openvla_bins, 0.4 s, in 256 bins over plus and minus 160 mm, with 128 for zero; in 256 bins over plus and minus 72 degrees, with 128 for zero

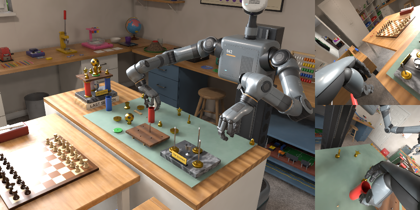R -34 9 1686, 0 92 40, 85 21 -48, 46, tips 17 17 123, 26 79 125, 6 79 124, -13 40 66. L 269 113 1112, -2 91 41, 88 -18 43, 20, tips 17 -29 123, 25 -65 125, 6 -65 124, -13 -40 67. Base. Camera 799, 2 -91 -40

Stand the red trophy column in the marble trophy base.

128 136 132 128 128 128 84 128 129 128 128 124 128 128 124 128 128 129 129 128 128 128 128 128 128 52 128 128 128 128 128 128 128 128 128 128 128 128 128 128 128
